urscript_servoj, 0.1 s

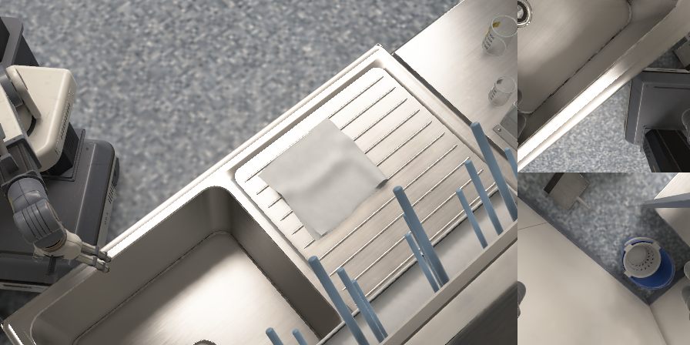R joints -18 109 225 0 -109 -72, 630 23 1022, 0 0 -100, 0 100 0, 126, tips 0 -75 146, 12 74 147, -12 74 147. L joints 36 114 85 0 -115 54, 422 441 1023, 0 0 -100, 0 -100 0, 126, tips 0 75 145, 12 -74 147, -12 -74 147. Torso joints 549. Camera 808 888 2418, -41 -4 -91, -9 100 0
servoj([-0.3207, 1.8999, 0.225, -0.0004, -1.9008, -1.2501]) # right
rq_move(0) # right
set_thumb([0.000, -0.075, 0.146]) # right
set_index([0.012, 0.074, 0.147]) # right
set_middle([-0.012, 0.074, 0.147]) # right
servoj([0.6306, 1.9983, 0.085, -0.0003, -1.9988, 0.9401]) # left
rq_move(0) # left
set_thumb([0.000, 0.075, 0.145]) # left
set_index([0.012, -0.074, 0.147]) # left
set_middle([-0.012, -0.074, 0.147]) # left
set_torso([0.549])

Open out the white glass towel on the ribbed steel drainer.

servoj([0.6481, 1.9983, 0.084, -0.0004, -1.9912, 0.9400]) # left
set_thumb([0.000, 0.073, 0.145]) # left
set_index([0.012, -0.072, 0.147]) # left
set_middle([-0.012, -0.072, 0.147]) # left
